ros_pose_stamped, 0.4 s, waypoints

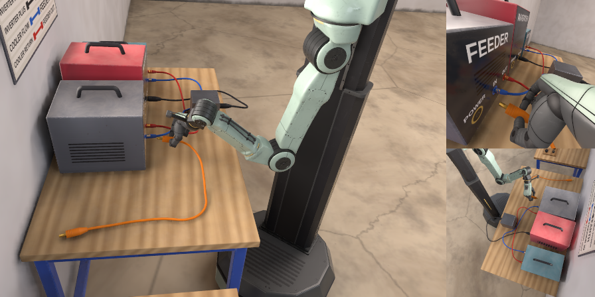R 304 -415 887, 25 -30 -92, -78 -62 -1, 7, tips 23 37 129, 24 72 131, 8 54 76, -14 52 67. Base. Camera 1158 297 1725, -69 -39 -61, -55 83 8
pose: {position: {x: 0.3045, y: -0.4153, z: 0.8871}, orientation: {x: 0.883, y: -0.426, z: 0.178, w: 0.081}}
gripper: {position: 0.0072}
thumb: {thumb_x: 0.0227, thumb_y: 0.0370, thumb_z: 0.1287}
index: {index_x: 0.0239, index_y: 0.0722, index_z: 0.1308}
middle: {middle_x: 0.0082, middle_y: 0.0545, middle_z: 0.0761}
ring: {ring_x: -0.0135, ring_y: 0.0522, ring_z: 0.0670}
base: {forward: 0.0000, left: 0.0000, turn_left: 0.000}

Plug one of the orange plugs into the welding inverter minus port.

pose: {position: {x: 0.1825, y: -0.5157, z: 0.8887}, orientation: {x: 0.880, y: -0.429, z: 0.185, w: 0.090}}
gripper: {position: 0.0000}
thumb: {thumb_x: 0.0225, thumb_y: 0.0473, thumb_z: 0.1245}
index: {index_x: 0.0259, index_y: 0.0606, index_z: 0.1247}
middle: {middle_x: 0.0082, middle_y: 0.0539, middle_z: 0.0760}
ring: {ring_x: -0.0135, ring_y: 0.0515, ring_z: 0.0673}
